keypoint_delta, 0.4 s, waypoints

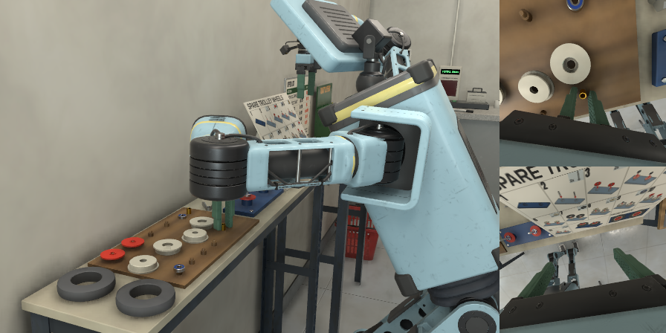R 182 136 1534, 0 100 0, 38 0 93, 110. L -53 404 1064, 0 100 1, 79 0 61, 22. Base. Camera 421, 1 24 97, 100 -2 0

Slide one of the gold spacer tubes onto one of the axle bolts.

R500500500 L500500500483500487517500513 B500500500
